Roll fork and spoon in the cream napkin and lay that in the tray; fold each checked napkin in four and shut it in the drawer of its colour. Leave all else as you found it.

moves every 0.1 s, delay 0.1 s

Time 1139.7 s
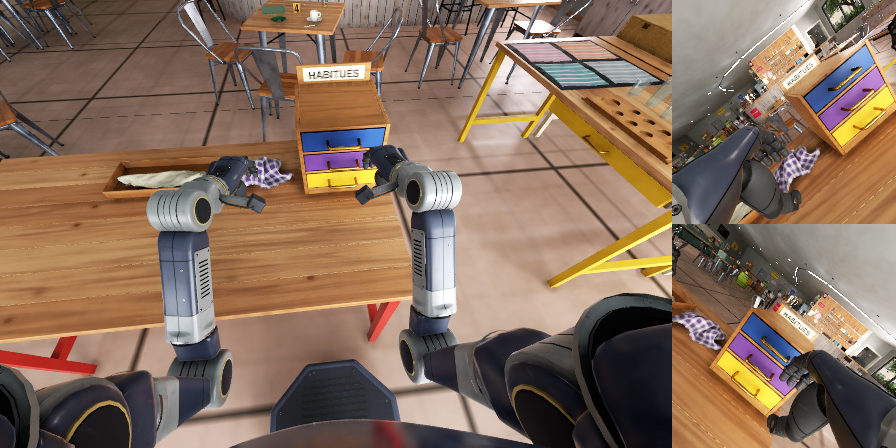C555 R519607365488591541475457587049t514515625i521578625m504579626r487580622l473582609e540627268 L444608356503591542494542409049t515485624i521421626m504420626r487420622l472418609e437627257 E494554

B517564500
B517563501
B516560501
B514556500
B513549500
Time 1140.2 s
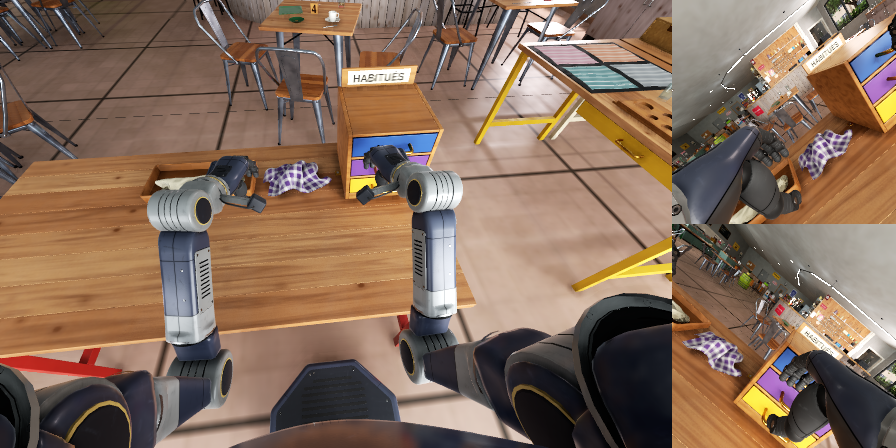C555 R519607364488591541475458587049t514515625i521578625m504579626r487580622l473582609e541627268 L445608356503591542494542409049t515485624i521421626m504420626r487420622l472418609e438627257 E494554

B511541500
B508532500
L503499499500500501500 B505522500
B503510500
hold
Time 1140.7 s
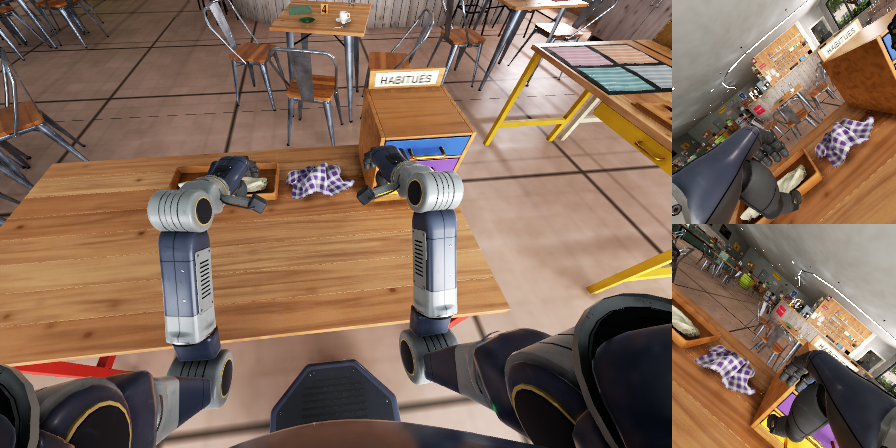C555 R520607364488591541475458587049t514515625i521578625m504579626r487580622l473582609e542627268 L445608356503591542494542410049t515485624i521421626m504420626r487420622l472418609e439627257 E494554

hold
hold
hold
hold
hold
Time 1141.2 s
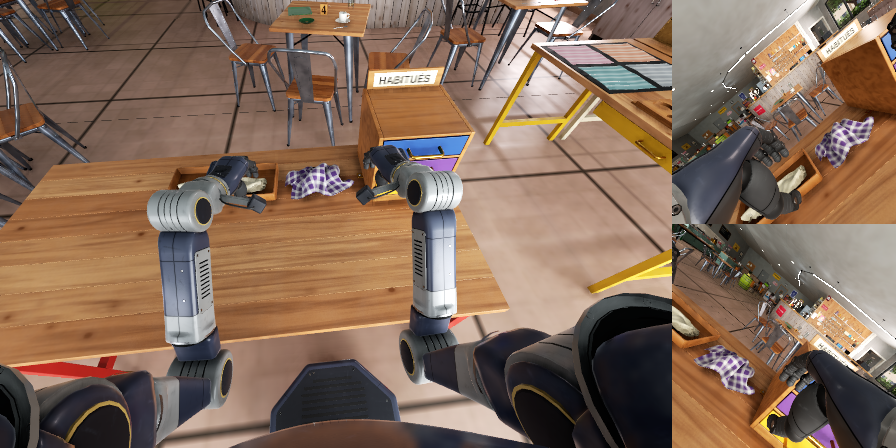C555 R519607364488591541475458587049t514515625i521578625m504579626r487580622l473582609e541627268 L444608356503591542494542409049t515485624i521421626m504420626r487420622l472418609e438627257 E494554

hold
hold
L505504503502500500500m500501500
L510510507503500500500t500498500i500501500r500501500l500501500
L514514510504500500500t500499500
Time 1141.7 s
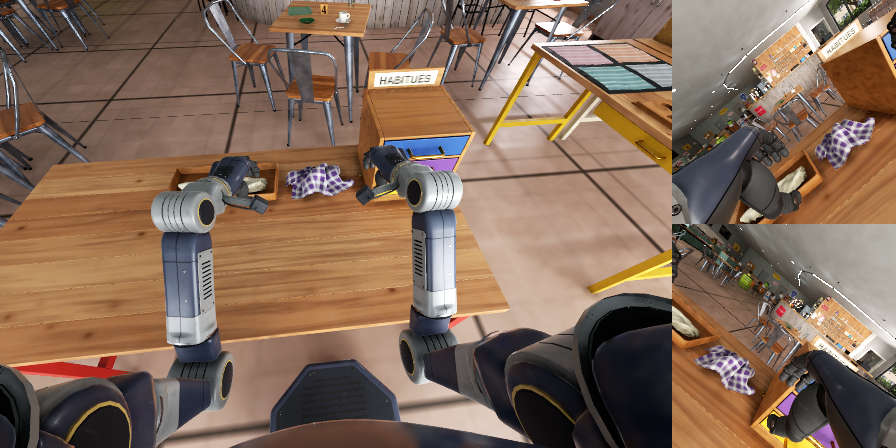C555 R519607364488591541475457587049t514515625i521578625m504579626r487580622l473582609e541627268 L446610358503590544494544410049t515485624i521421626m504421626r487420622l472419609e438628255 E494554

L517516512505500500500
L520517513506500499500m500501500r500501500l500501500
L521518514506500499500t500499500i500501500r500501500
L522520515507500500500m500501500r500501500
L522521516507500500500r500501500l500501500
